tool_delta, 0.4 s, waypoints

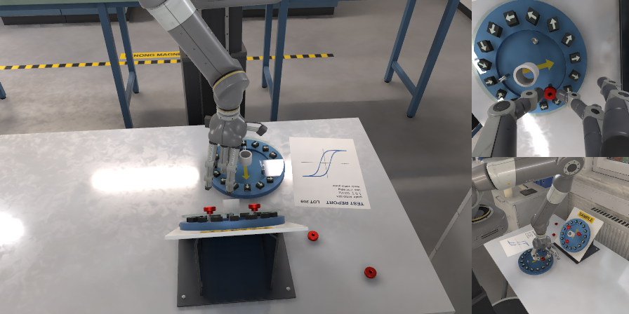R -16 800 827, 0 100 1, -27 1 -96, 21, tips 0 -24 176, 30 96 176, 0 20 177, -30 96 176. Base. Camera 1600, 0 69 73, 100 -1 0

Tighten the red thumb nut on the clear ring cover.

R500500500500500500509t500495500i500507496m500505500r500507496 B500500500
